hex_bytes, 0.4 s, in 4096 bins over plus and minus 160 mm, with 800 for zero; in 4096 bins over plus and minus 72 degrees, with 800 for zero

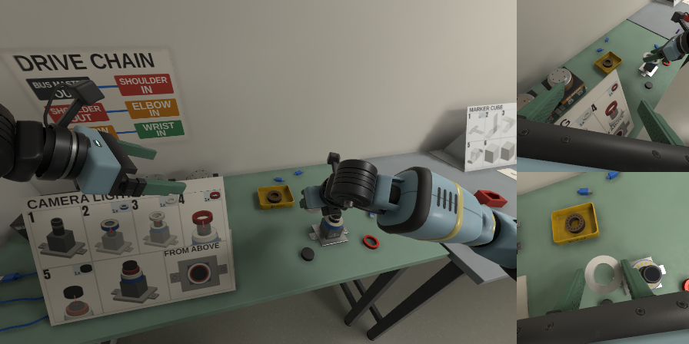R 159 400 382, -8 83 56, 99 0 15, 54. L -181 210 287, 49 63 61, 69 14 -71, 110. Base. Camera 546, 0 60 80, 100 0 0

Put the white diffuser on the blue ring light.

76EB317E07AE803874982800800800800800800000800800800
